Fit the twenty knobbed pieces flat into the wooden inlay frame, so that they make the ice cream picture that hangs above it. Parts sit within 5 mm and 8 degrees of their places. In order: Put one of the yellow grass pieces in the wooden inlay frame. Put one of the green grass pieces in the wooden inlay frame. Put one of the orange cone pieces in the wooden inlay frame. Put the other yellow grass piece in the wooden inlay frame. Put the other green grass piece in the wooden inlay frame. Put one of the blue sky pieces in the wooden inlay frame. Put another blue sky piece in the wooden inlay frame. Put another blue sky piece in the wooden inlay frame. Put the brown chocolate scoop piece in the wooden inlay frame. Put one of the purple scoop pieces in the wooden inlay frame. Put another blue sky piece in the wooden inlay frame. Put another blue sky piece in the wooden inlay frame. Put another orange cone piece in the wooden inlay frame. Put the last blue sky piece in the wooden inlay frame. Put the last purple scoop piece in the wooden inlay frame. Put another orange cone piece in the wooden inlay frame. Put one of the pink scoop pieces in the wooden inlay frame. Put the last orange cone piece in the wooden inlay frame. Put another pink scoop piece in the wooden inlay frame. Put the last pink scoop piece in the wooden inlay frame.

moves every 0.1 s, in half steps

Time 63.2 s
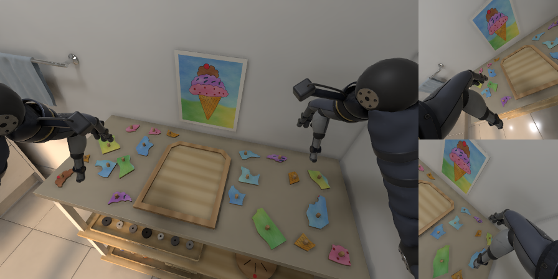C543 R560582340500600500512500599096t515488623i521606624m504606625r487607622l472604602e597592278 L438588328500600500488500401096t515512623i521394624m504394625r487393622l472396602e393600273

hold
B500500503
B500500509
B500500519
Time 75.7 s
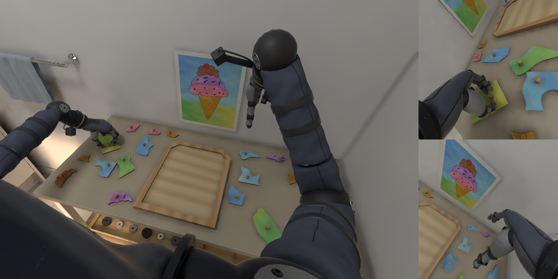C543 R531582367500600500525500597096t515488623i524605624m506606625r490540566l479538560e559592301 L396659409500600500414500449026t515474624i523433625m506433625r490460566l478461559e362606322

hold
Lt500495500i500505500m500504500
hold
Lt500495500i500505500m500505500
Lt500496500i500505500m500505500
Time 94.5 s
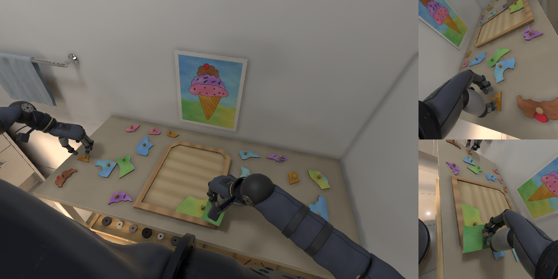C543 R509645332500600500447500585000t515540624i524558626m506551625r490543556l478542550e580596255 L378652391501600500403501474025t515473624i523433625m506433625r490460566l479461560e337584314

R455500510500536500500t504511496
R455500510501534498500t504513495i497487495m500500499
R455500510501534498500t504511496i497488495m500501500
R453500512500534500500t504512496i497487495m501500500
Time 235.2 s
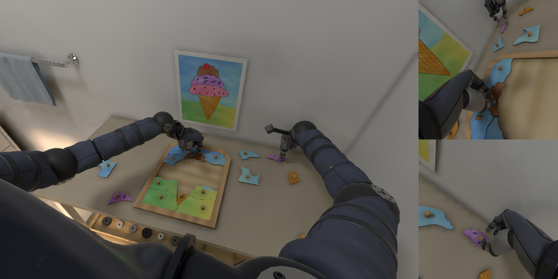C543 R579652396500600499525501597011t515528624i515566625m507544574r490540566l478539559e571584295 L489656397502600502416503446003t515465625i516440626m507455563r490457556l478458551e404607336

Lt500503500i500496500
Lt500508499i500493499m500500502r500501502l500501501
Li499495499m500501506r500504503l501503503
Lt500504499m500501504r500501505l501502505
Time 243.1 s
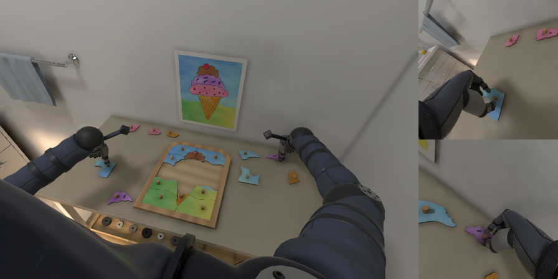C543 R579659397500600499525500597002t515535625i516560626m507544574r490540566l478539559e567586297 L405652381500600500558500418012t515472624i515434625m506456574r490460566l478461559e364618303

Rt500508497i501492497m500500497r500500497l501500498
Rt501509497i502491497
Rt501510497i502491497m500500497r500500497l501500497
Rm500500497r500500497
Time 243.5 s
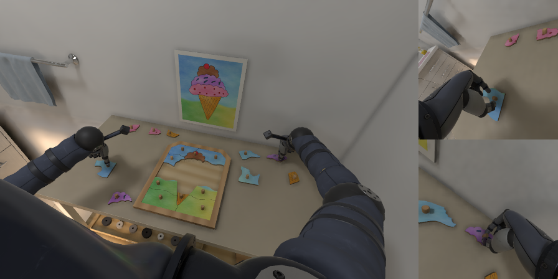C543 R579659397500600499525501597000t515536624i516558625m507544571r490540563l479539557e567586297 L405652381500600500558500418012t515472624i515434625m506456574r490460566l478461559e364618303

Rm500500497r500500497l501500498
Rm500500497r500500497l500500498
hold
Rm500500497r500501497l500500498
hold
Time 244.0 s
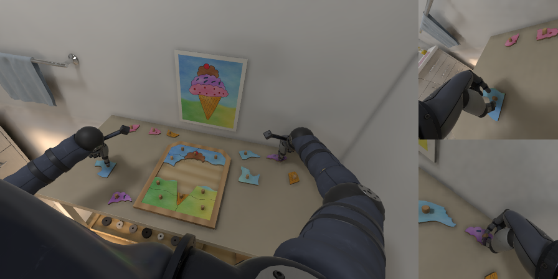C543 R579659397500600499525500597000t515536624i517558625m507544567r490540559l479540554e567587297 L405652381500600500558500418012t515472624i515434625m506456574r490460566l478461559e364618303

Rm500500497r500501498l500501498
hold
Rm500501498r499501498l500501498
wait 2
R500486500t502509497m500500499r500502499l500501499
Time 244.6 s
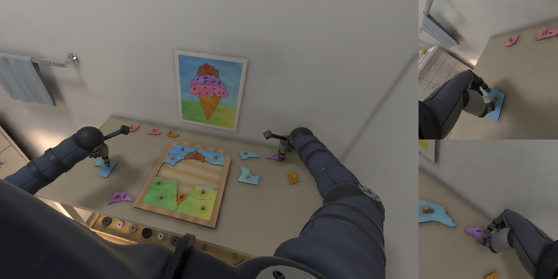C543 R579659397500600499525500597000t515536624i517559625m507545563r490541556l478541551e567586297 L405652381500600500558500418012t515472624i515434625m506456574r490460566l478461559e364618303

R498470499
R497454498
R487446498500498500500
R457458496500494500500
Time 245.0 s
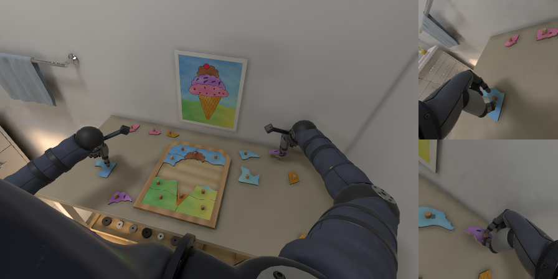C543 R578650396500600500525500597000t516536624i517559625m507545563r490543556l478542551e571583295 L405652381500600500558500418012t515472624i515434625m506456574r490460566l478461559e364618303

R426480492500492500500 L500500500
R413494490499492502500
R413498490499492502500e499504497
R411500489500490500500
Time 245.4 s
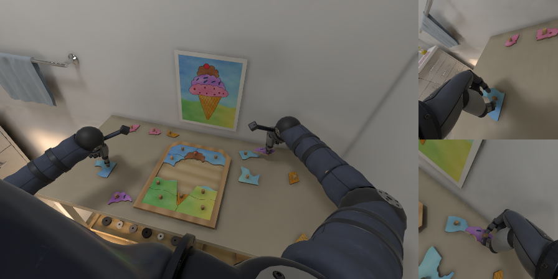C543 R561647395500600500519500598000t516536624i517559625m507545563r490543556l478542551e572584293 L405652381500600500558500418012t515472624i515434625m506456574r490460566l478461559e364618303

R411500489500490500500
R410500490502490501500
R411500489500490500500
R413498490499490502500
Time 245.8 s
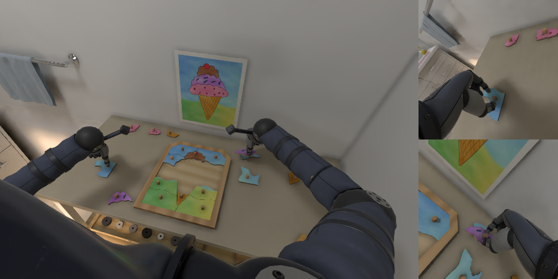C543 R541647392501600500512500599000t516536624i517559625m507545563r490543556l478542551e570587294 L405652381500600500558500418012t515472624i515434625m506456574r490460566l478461559e364618303

R410498490499490502500e480508516
R411500489500492500500e478508519
R411500489500492500500
R411502489500490500500
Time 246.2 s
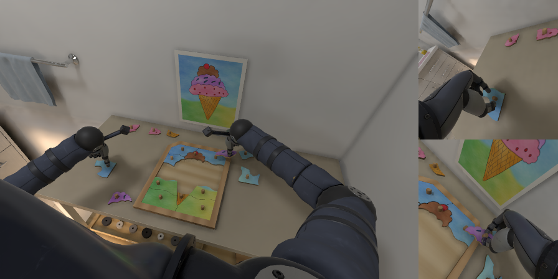C543 R521647390500600500505500600000t516536624i517559625m507545563r490543556l478542551e564590298 L405652381500600500558500418012t515472624i515434625m506456574r490460566l478461559e364618303

R412500492500490500500
R410500490500490500500
R410500490502490501500
R411500489502492501500e462508525
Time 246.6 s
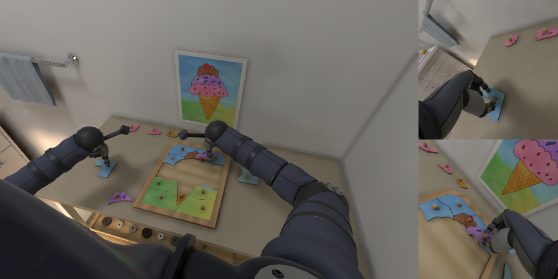C543 R501647388500600501497499600000t516536624i517559625m507545563r490543556l478542551e556593303 L405652381500600500558500418012t515472624i515434625m506456574r490460566l478461559e364618303

R416502489500492500500
R428510493500492500500
R441522494500494500500
R468528498500496500500
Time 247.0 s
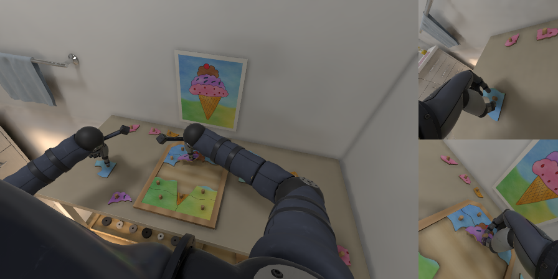C543 R485649386500600501492499600000t516536624i517559625m507545563r490543556l478542551e547596307 L405652381500600500558500418012t515472624i515434625m506456574r490460566l478461559e364618303

R491528499
R501518498
hold
hold
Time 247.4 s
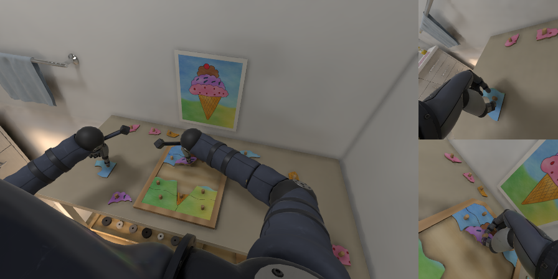C543 R484653386500600501491499600000t516536624i517559625m507545563r490543556l478542551e546597307 L405652381500600500558500418012t515472624i515434625m506456574r490460566l478461559e364618303

hold
hold
hold
hold
R500500500500498500500
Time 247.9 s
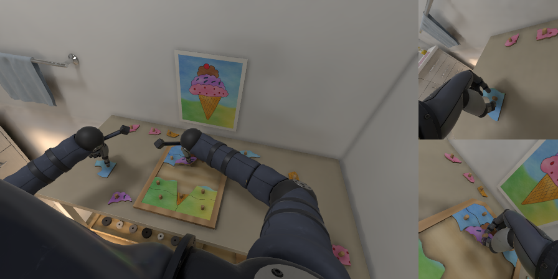C543 R484653386500600501491499600000t516536624i517559625m507545563r490543556l478542551e546597307 L405652381500600500558500418012t515472624i515434625m506456574r490460566l478461559e364618303

R499502502503496499500
R499504502503494499500
R500506500
R500506500
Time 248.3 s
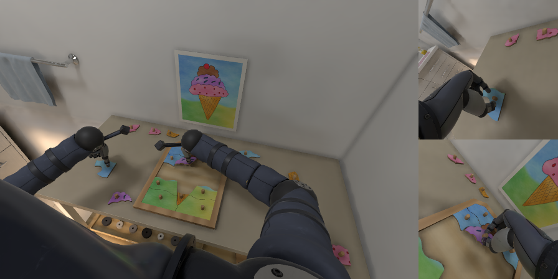C543 R484654387500600502488498599000t516536624i517559625m507545563r490543556l478542551e546598306 L405652381500600500558500418012t515472624i515434625m506456574r490460566l478461559e364618303

R498510499
R498510499
R500510500
R500506500
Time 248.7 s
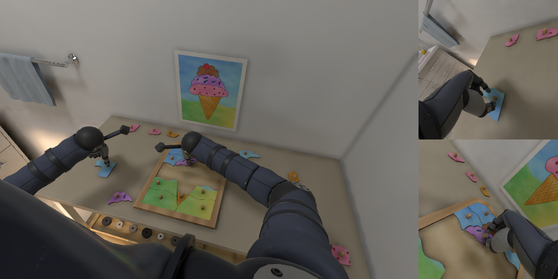C543 R484656387500600502488498599000t516536624i517559625m507545563r490543556l478542551e545598306 L405652381500600500558500418012t515472624i515434625m506456574r490460566l478461559e364618303

hold
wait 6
R500500500
R499502502
hold
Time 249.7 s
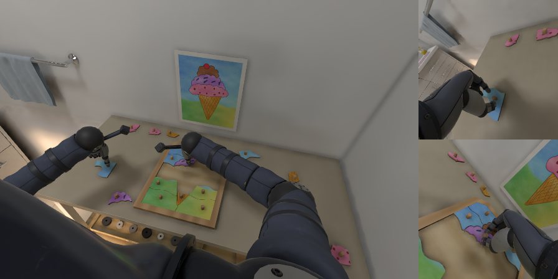C543 R483657387500600502488498599000t516536624i517559625m507545563r490543556l478542551e545599306 L405652381500600500558500418012t515472624i515434625m506456574r490460566l478461559e364618303

R501500503500498500500
hold
hold
R500500500
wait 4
R500500500
hold
hold
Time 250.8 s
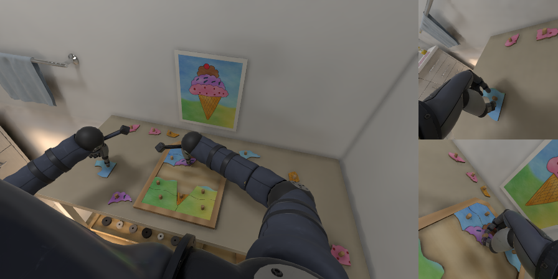C543 R483657387500600502487498599000t516536624i517559625m507545563r490543556l478542551e545598306 L405652381500600500558500418012t515472624i515434625m506456574r490460566l478461559e364618303

hold
hold
hold
hold
hold
R499500502
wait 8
Rt501504499i500496499
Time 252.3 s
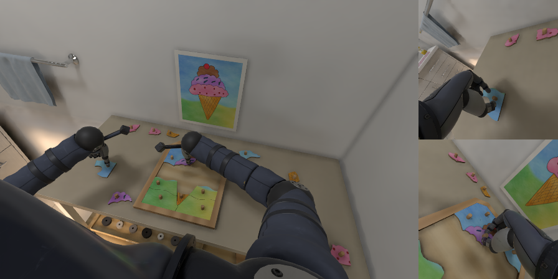C543 R483657387500600502487498599002t516535624i516559626m507545563r490543556l478542551e545598306 L405652381500600500558500418012t515472624i515434625m506456574r490460566l478461559e364618303

Rt500499500i500499500
Rt500498500i500502500
Rt500497500i500503500
Rt500497500i500504500
Rt500494500i500505500m500500502r500499502l500499501
Rt499494500i499503500m500497504r500498506l501497503
